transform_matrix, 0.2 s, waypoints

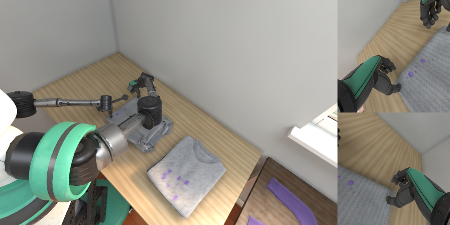R 626 -230 55, -2 -3 -100, 67 75 -4, 46, tips 15 16 124, 21 77 125, 4 78 125, -13 78 122, -28 80 109. L 454 -108 55, -3 -2 -100, -80 -60 3, 47, tips 15 -16 124, 21 -78 126, 4 -78 125, -13 -78 122, -28 -80 109. Base. Camera -123 -418 887, 61 -4 -79, 8 -99 11
right matrix: -0.746 0.665 -0.025 0.626 0.666 0.746 -0.028 -0.230 0.000 -0.037 -0.999 0.055; gripper: 0.046; thumb: 0.015 0.016 0.124; index: 0.021 0.077 0.125; middle: 0.004 0.078 0.125; ring: -0.013 0.078 0.122; little: -0.028 0.080 0.109
left matrix: 0.602 -0.798 -0.027 0.454 -0.798 -0.602 -0.021 -0.108 0.000 0.034 -0.999 0.055; gripper: 0.047; thumb: 0.015 -0.016 0.124; index: 0.021 -0.078 0.126; middle: 0.004 -0.078 0.125; ring: -0.013 -0.078 0.122; little: -0.028 -0.080 0.109
base: 0.000 0.000 0.000

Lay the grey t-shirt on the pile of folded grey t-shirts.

right matrix: -0.750 0.661 -0.029 0.628 0.662 0.749 -0.033 -0.228 0.000 -0.044 -0.999 0.048; index: 0.021 0.078 0.125; middle: 0.004 0.077 0.125; little: -0.028 0.081 0.109
left matrix: 0.616 -0.787 -0.034 0.457 -0.788 -0.615 -0.031 -0.104 0.003 0.046 -0.999 0.047
